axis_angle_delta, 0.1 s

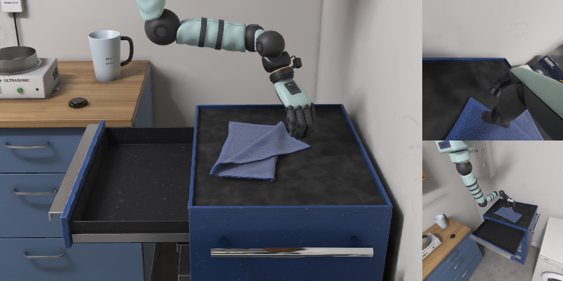R 154 451 1021, 1 0 -100, 84 55 1, 41, tips 15 19 124, 23 75 126, 5 75 125, -13 74 122, -34 75 109. Base. Camera 1622 228 1710, -90 -1 -44, 0 100 -1

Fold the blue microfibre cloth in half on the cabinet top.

position: 0.3 0.2 -0.3; rotation: -0.03 0.58 -0.81 0.1; gripper: 4.1; thumb: 0.0 0.0 0.0; index: 0.0 0.1 0.0; middle: 0.0 0.1 0.0; ring: 0.0 0.0 0.0; little: 0.0 0.0 0.0
base: 0.0 0.0 0.0
